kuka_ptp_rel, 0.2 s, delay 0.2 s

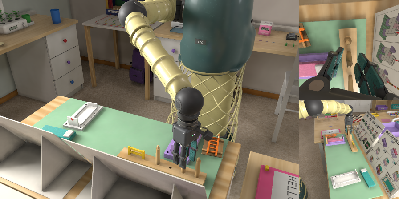R joints 102 -3 60 63 116 70 -17, 855 199 98, 0 0 -100, 96 -27 0, 40. Torso joints 605. Camera 1536 445 774, -74 -42 -52, -49 87 -1

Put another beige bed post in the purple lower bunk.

PTP_REL {A1 -0.03, A2 0.14, A3 0.02, A4 0.16, A5 -0.04, A6 -0.15, A7 0.01}
GRIP(1.0)
